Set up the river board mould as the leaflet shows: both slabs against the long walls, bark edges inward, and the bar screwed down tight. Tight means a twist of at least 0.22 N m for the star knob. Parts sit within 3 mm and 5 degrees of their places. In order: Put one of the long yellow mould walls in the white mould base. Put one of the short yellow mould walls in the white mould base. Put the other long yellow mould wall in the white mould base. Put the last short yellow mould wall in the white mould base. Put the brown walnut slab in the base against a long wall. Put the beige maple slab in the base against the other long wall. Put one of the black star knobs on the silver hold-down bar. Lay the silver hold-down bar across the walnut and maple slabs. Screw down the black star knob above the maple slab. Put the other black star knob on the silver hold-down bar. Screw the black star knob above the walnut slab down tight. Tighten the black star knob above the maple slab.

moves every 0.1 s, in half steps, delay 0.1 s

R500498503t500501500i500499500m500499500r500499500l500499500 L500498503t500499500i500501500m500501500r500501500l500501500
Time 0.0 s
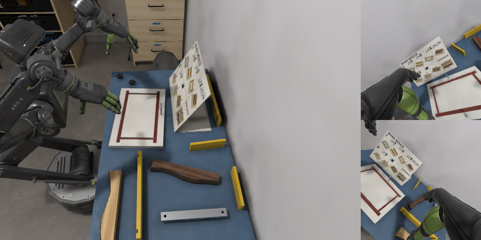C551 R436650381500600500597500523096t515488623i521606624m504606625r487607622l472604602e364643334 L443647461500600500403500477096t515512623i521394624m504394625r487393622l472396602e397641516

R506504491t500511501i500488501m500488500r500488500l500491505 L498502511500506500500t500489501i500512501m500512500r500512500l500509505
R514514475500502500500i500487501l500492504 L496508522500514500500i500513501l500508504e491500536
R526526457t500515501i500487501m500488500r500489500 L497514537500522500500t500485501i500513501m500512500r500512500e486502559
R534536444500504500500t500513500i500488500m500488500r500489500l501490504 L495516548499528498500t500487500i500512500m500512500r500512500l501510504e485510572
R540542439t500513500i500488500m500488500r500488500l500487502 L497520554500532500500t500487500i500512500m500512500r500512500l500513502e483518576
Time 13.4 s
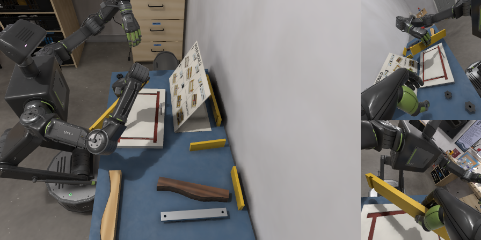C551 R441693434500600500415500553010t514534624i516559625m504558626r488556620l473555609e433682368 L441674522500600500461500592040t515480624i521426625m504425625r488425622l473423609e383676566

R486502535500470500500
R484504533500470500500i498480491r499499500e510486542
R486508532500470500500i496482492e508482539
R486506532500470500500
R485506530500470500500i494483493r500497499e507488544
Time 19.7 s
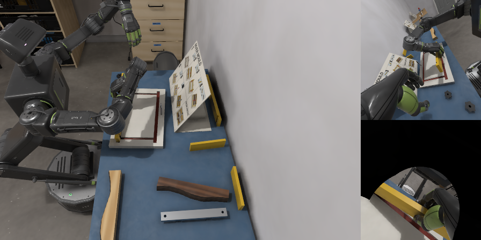C551 R433714454500600500401500489010t517533625i523558625m504557626r488556620l473554609e438679391 L441674522500600500461500592040t515480624i521426625m504425625r488425622l473423609e383675566

R499516506
R500516503
R500516500
R500516500t499531487i497480490l500499499
R499516498
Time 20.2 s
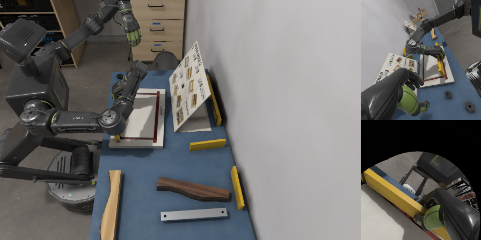C551 R433719455500600500401500489010t517533625i523558625m504557626r488556620l474554609e438682392 L440674523500600500461500592040t515480624i521426625m504425625r488425622l473423609e383675566

R499516498
R499514498
R498510497
R498506497e499498496
hold
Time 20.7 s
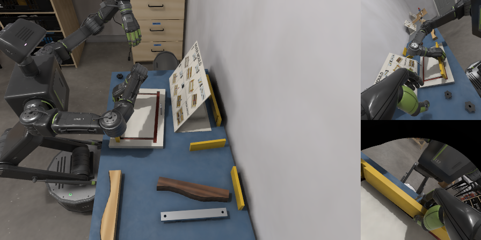C551 R433724455500600499401500489010t517532625i523558625m504557626r488556620l474554608e439684392 L440674523500600500461500592040t515480624i521426625m504425625r488425622l473423609e383675566

hold
Rt498531486i497480491m500494497l501500500
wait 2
R498500497
hold
R498502494
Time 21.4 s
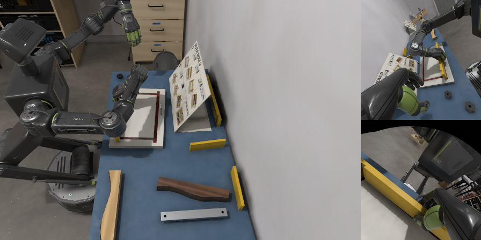C551 R433724455500600500401500490010t517532625i523558625m504557626r488556620l474554609e438684391 L440674523500600500461500592040t515480624i521426625m504425625r488425622l473423609e383675566

R498502494
R498502497
R499502496t497531486
R499504496
R499504498
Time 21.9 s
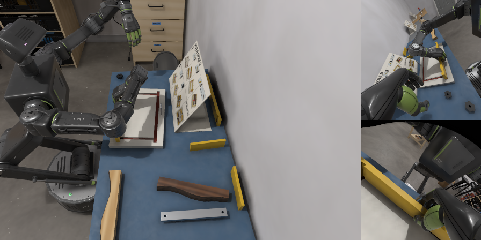C551 R433725455500600500401500490010t517532625i523558625m504557626r488556620l474554609e438685391 L440674523500600499461500592040t515480624i521426625m504425625r488425622l473423609e383675566

R499504498502498499500
R499504498
R499504498
R499504498
R499504498
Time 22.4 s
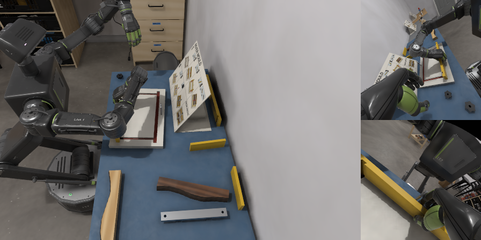C551 R433727455501600500401501489010t517532625i523558625m504557626r488556620l474554609e439686391 L440674523500600500461500592040t515480624i521426625m504425625r488425622l473423609e383675566

R499504498
R499504498m501494497r500497498l499501500
R499506498
hold
hold
R499508498
R499510498
R499512498
hold
R499512498
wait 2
R499508498t496531487m500495498r500498499
R499506498
R499502498
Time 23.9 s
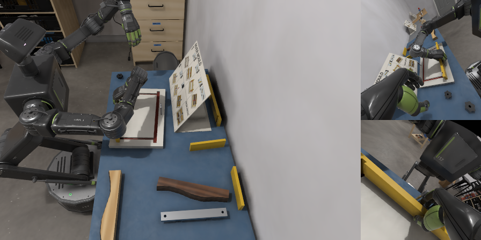C551 R433728455501600500401501489010t517532625i523557625m504557625r488555619l473555609e439686391 L440674522500600500461500592040t515480624i521426625m504425625r488425622l473423609e383675566

R499500498
R499496498
R499494498
R497494500
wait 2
R499496498
hold
R499498498
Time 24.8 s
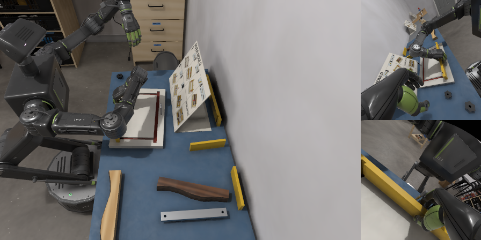C551 R433727455501600500401501489010t516532625i523558625m504557626r488555619l473555609e439686391 L440674522500600500461500592040t515480624i521426625m504425625r488425622l473423609e383675566

R499502498
R499504498
R500504497
Rt496531486i496479490
hold
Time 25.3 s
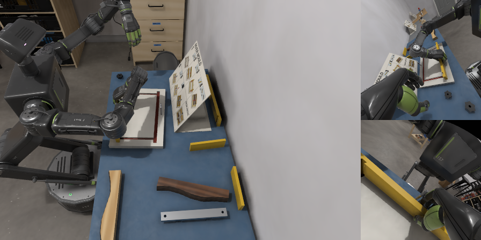C551 R433728456501600500401501489010t516532625i524558625m504557626r488555619l473555609e439686391 L440673523500600500461500592040t515480624i521426625m504425625r488425622l473423609e383675566

hold
Ri494478489
R499504496500500500500t497524491i494482492m500496498r501499500
R499502496t498508498i498494498m500499499r500499500
Rt501499500i503501500m500501500r500501500l500501500
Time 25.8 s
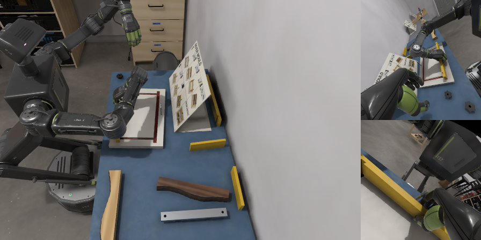C551 R433728455500600500400500490010t516532625i524557625m504557625r488555620l473555609e439687391 L440674522500600500461500592040t515480624i521426625m504425625r488425622l473423609e383675566

R500500497t500497500i502503500m500503500r499503500l500504500
R500494497t500495500i502505500m500505500r500504500l500506500
R499474498t499489499i500514500m500512500r500514501l500512501
R496452501t499492500i497515500m500512500r500511501e498470504
R497432502t499496500i497508501r500510502l500510500
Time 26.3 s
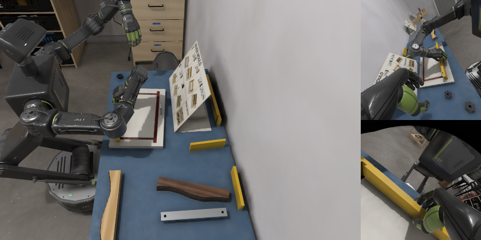C551 R433723456500600500401500489032t516522624i525571625m504568625r488567620l473566609e438683392 L441674522500600500461500592040t515480624i521426625m504425625r488425622l473423609e383675566

R501416502t499500500i496501500r500505501l499508500
R503410498
R504414495e493454510
R507432490500510500500i499499500
R513450483500522500500
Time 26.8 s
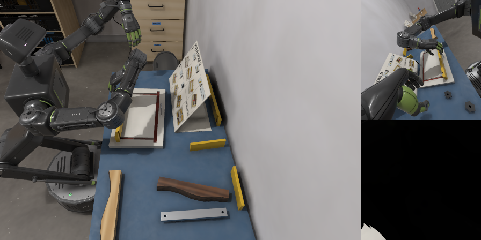C551 R434701455500600500400500492035t515522624i521572625m504572625r488572621l472574609e437672394 L440674523500600500461500592040t515480624i521426625m504425625r488425622l473423609e383675566

R520464476500528500500
R523474471500532500500
R528480463500534500500
R529482455500534500500e490492451
R532484452500534500500
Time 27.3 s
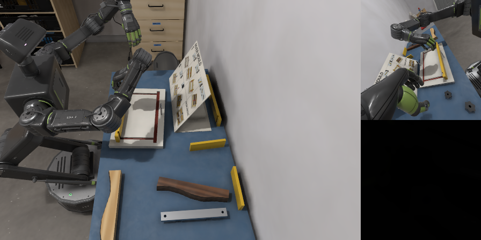C551 R441694447500600500403500523035t515522624i521571625m504572625r488572621l472574609e435669383 L441674522500600500461500592040t515480624i521426625m504425625r488425622l473423609e383675566

R536488450500534500500
R537490449500532500500 L499498498
R537490449500532500500
R537488449500534497500e485494459
R537488452500534497500
